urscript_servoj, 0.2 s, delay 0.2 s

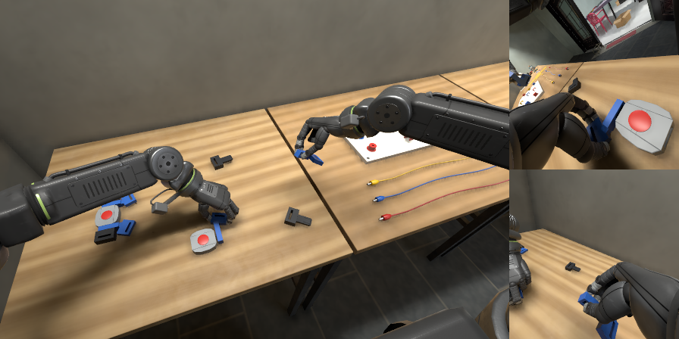R joints 76 79 -81 115 93 -41 32, 489 -247 950, -8 49 -87, 98 18 0, 2, tips 12 30 104, 21 44 105, 4 46 105, -9 36 47, -18 35 43. L joints 76 22 -96 85 111 -55 -60, 456 -32 815, -2 0 -100, 35 94 -1, 33, tips 13 -17 104, 19 -62 105, 5 -62 105, -9 -36 47, -18 -35 43. Torso joints 677. Base. Camera 129 -25 1345, 64 -19 -74, -29 -96 0
servoj([1.3196, 1.3797, -1.4155, 2.0073, 1.6306, -0.7098, 0.5564]) # right
rq_move(248) # right
set_thumb([0.012, 0.030, 0.104]) # right
set_index([0.021, 0.044, 0.105]) # right
set_middle([0.004, 0.046, 0.105]) # right
set_ring([-0.009, 0.036, 0.047]) # right
set_little([-0.018, 0.035, 0.043]) # right
servoj([1.3224, 0.3876, -1.6780, 1.4796, 1.9292, -0.9535, -1.0409]) # left
rq_move(152) # left
set_thumb([0.013, -0.017, 0.104]) # left
set_index([0.019, -0.062, 0.105]) # left
set_middle([0.005, -0.062, 0.105]) # left
set_ring([-0.009, -0.036, 0.047]) # left
set_little([-0.018, -0.035, 0.043]) # left
set_torso([0.677])
set_base([0.000, 0.000, 0.0000])

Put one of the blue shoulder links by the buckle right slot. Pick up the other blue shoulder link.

rq_move(255) # right
set_thumb([0.015, 0.049, 0.096]) # right
set_index([0.017, 0.033, 0.100]) # right
set_middle([0.005, 0.036, 0.099]) # right
servoj([1.3155, 0.3954, -1.6780, 1.4798, 1.9278, -0.9528, -1.0500]) # left
rq_move(199) # left
set_thumb([0.014, -0.039, 0.098]) # left
set_index([0.019, -0.050, 0.103]) # left
set_middle([0.005, -0.052, 0.102]) # left
set_base([0.000, 0.000, 0.0002])
